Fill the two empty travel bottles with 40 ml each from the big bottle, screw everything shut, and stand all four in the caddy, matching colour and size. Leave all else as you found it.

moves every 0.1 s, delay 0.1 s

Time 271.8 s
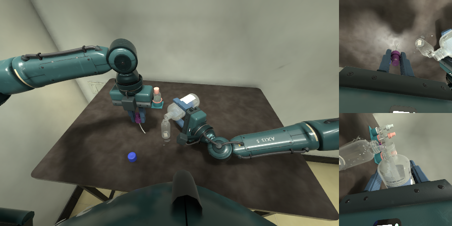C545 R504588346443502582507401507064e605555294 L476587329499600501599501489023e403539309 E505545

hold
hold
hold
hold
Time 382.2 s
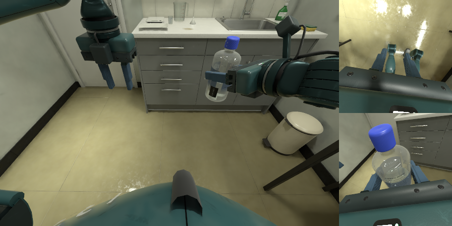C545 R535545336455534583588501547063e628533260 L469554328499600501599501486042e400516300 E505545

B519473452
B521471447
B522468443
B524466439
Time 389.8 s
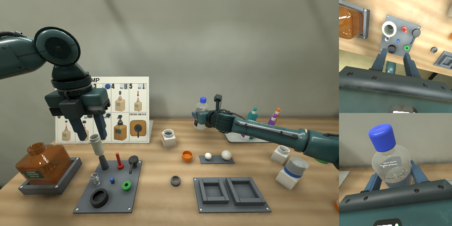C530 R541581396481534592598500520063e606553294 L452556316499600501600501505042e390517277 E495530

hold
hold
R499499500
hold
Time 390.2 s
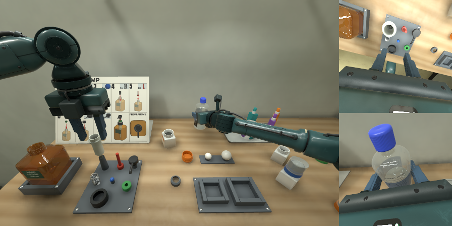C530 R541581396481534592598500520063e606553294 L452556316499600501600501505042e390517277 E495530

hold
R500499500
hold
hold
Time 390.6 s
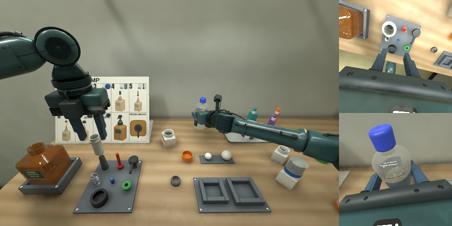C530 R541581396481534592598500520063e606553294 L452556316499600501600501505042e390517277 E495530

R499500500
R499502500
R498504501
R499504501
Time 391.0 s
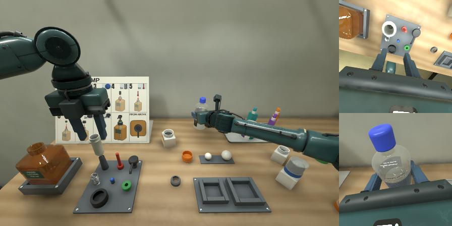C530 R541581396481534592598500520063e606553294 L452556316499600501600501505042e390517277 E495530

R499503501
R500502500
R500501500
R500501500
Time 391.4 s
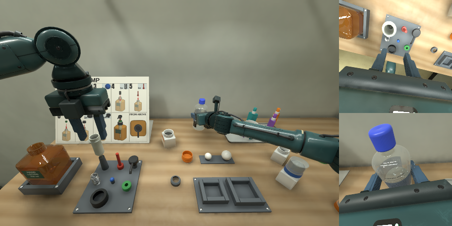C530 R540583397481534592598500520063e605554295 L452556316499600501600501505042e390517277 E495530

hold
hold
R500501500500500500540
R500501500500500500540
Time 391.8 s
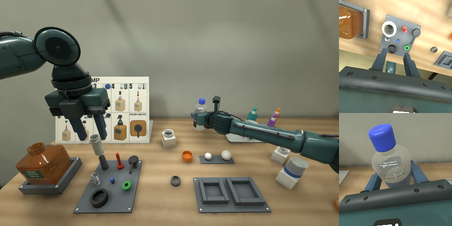C530 R540583397481534592598500520063e605554295 L452556316499600501600501505042e390517277 E495530

R500501500500500500538
R500500500
hold
hold
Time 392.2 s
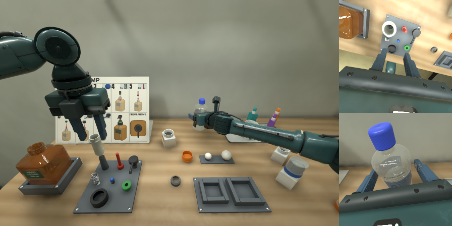C530 R540583397481534592598500520094e605554295 L452556316499600501600501505042e390517277 E495530

hold
hold
R501498497
R502496491
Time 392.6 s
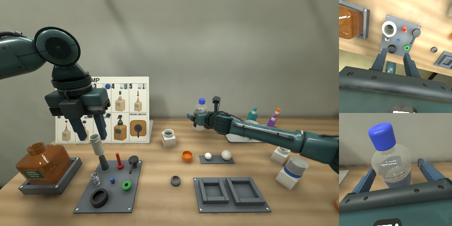C530 R540583397481534592598500520105e605554295 L452556316499600501600501505042e390517277 E495530

R504493484e511494492
R506491479e515491489
R507488474
R506486470
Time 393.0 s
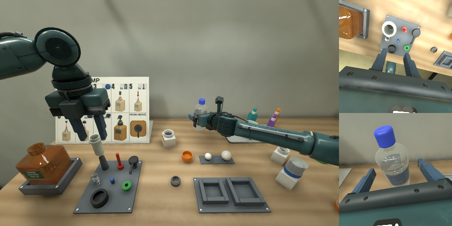C530 R542581391481534592598500520105e609552292 L453556316499600501600501505042e390517277 E495530

R505483468
R505481467
R506479466
R507477465
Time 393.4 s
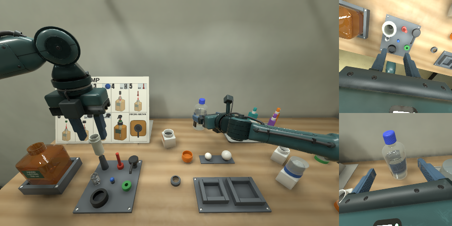C530 R544574377481534592598500520105e617549284 L452556316499600501600501505042e390517277 E495530

R507477466
R506477469
R505479473
R505480477
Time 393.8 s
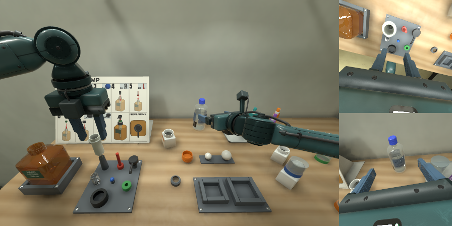C530 R547564363481534592598500520105e623545276 L452556316499600501600501505042e390517277 E495530

R504482482
R504484486
R503489491
R501495496
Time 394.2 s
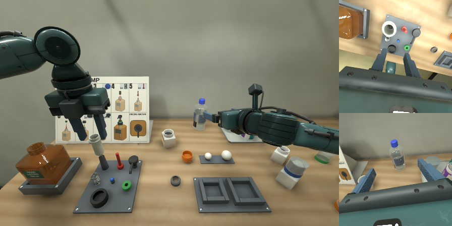C530 R548556355481534592598500520105e627542270 L452556316499600501600501505042e390517277 E495530

R500499499
hold
hold
hold
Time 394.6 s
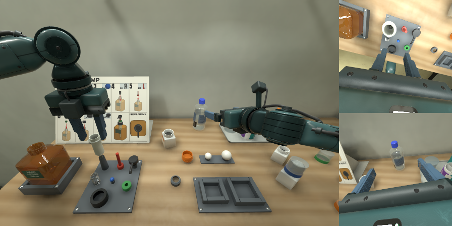C530 R549555354481534592598500520105e627542270 L452556316499600501600501505042e390517277 E495530

hold
hold
hold
hold
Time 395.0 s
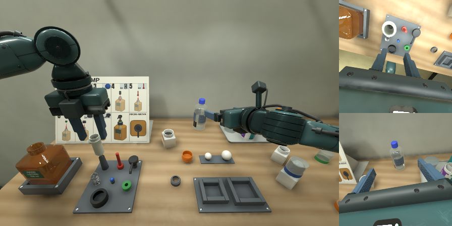C530 R549555354481534592598500520105e627542270 L452556316499600501600501505042e390517277 E495530

hold
hold
hold
hold
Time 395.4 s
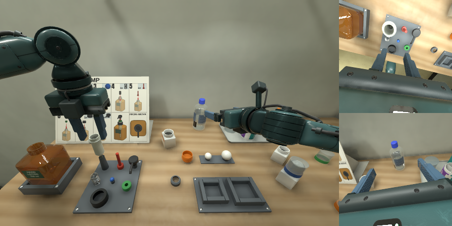C530 R549555354481534592598500520105e627542270 L452556316499600501600501505042e390517277 E495530

hold
hold
hold
hold
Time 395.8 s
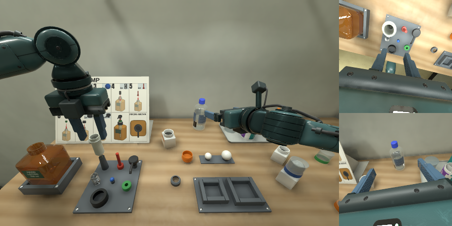C530 R549555354481534592598500520105e627542270 L452556316499600501600501505042e390517277 E495530

done
